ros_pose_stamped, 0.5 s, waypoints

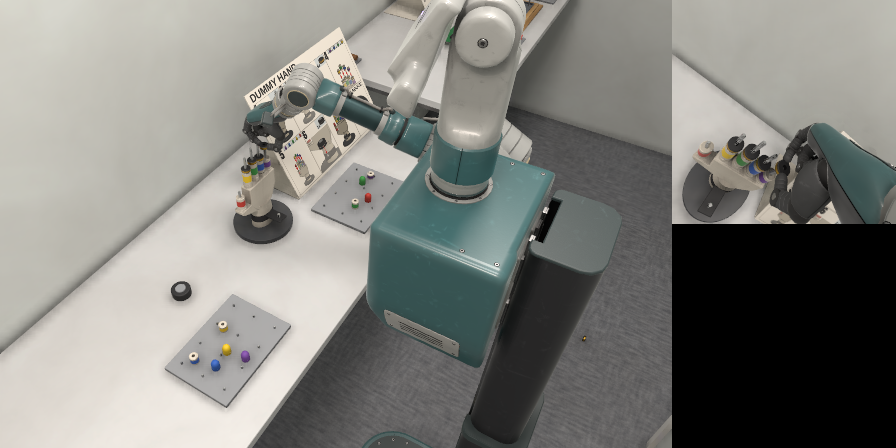R 594 -314 973, 2 -2 -100, 100 -3 2, 8, tips 18 31 106, 18 62 108, 7 45 65, -10 41 58, -21 41 52. Base. Camera -84 523 1809, 35 -60 -71, -86 -50 0
pose: {position: {x: 0.5938, y: -0.3139, z: 0.9729}, orientation: {x: 0.717, y: 0.697, z: 0.001, w: 0.014}}
gripper: {position: 0.0077}
thumb: {thumb_x: 0.0182, thumb_y: 0.0307, thumb_z: 0.1063}
index: {index_x: 0.0184, index_y: 0.0620, index_z: 0.1082}
middle: {middle_x: 0.0065, middle_y: 0.0449, middle_z: 0.0646}
ring: {ring_x: -0.0097, ring_y: 0.0415, ring_z: 0.0579}
little: {little_x: -0.0215, little_y: 0.0408, little_z: 0.0522}
base: {forward: 0.0000, left: 0.0000, turn_left: 0.000}

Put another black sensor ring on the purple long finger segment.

pose: {position: {x: 0.5935, y: -0.3143, z: 0.9650}, orientation: {x: 0.717, y: 0.696, z: 0.001, w: 0.014}}
gripper: {position: 0.0000}
thumb: {thumb_x: 0.0182, thumb_y: 0.0323, thumb_z: 0.1049}
index: {index_x: 0.0189, index_y: 0.0575, index_z: 0.1060}
ring: {ring_x: -0.0098, ring_y: 0.0416, ring_z: 0.0578}
little: {little_x: -0.0211, little_y: 0.0405, little_z: 0.0526}
base: {forward: 0.0000, left: -0.0001, turn_left: 0.000}
